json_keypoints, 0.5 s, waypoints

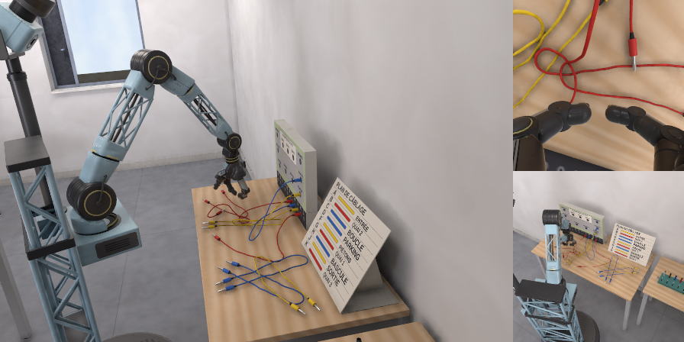R 678 117 90, 9 8 -99, -19 98 6, 17, tips 0 -21 158, 30 124 157, 0 19 160, -30 124 157. Base. Camera -82 -1439 888, 45 81 -37, 86 -51 -7
{"arm": {"points": [667.5, 107.3, 208.8, 681.7, 98.6, 88.6, 674.9, 134.5, 90.7], "thumb": [0.0, -21.1, 158.0], "index": [30.3, 124.2, 157.1], "middle": [0.0, 18.7, 160.3], "ring": [-30.3, 124.5, 156.9]}, "base": [0.0, 0.0, 0.000]}

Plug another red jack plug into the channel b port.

{"arm": {"points": [600.9, 143.5, 194.7, 601.2, 143.6, 73.3, 586.7, 176.6, 78.8], "thumb": [0.0, -21.3, 157.9], "index": [30.3, 123.8, 157.6], "middle": [0.0, 18.9, 160.2], "ring": [-30.3, 124.5, 156.8]}, "base": [0.3, 0.0, -0.001]}
